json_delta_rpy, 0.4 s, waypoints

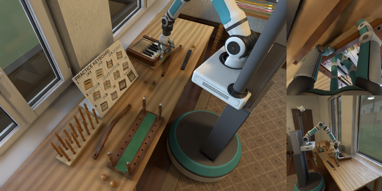R 565 -59 83, 0 2 -100, 99 15 0, 8, tips 0 -13 146, 89 -29 145, 6 9 146, -6 9 146, -89 -29 146. Base. Camera -159 909 1017, 44 -45 -77, -71 -70 0

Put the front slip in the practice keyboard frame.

{"arm": {"position": {"x": 0.8, "y": 0.2, "z": -4.6}, "rotation": {"roll": -0.9, "pitch": 0.6, "yaw": 0.0}, "thumb": {"thumb_x": 0.0, "thumb_y": 25.0, "thumb_z": -18.1}, "index": {"index_x": 0.4, "index_y": -0.2, "index_z": 0.4}, "middle": {"middle_x": -10.1, "middle_y": -21.9, "middle_z": -16.0}, "ring": {"ring_x": 10.6, "ring_y": -20.4, "ring_z": -15.5}, "little": {"little_x": -0.5, "little_y": -0.1, "little_z": -0.5}}}
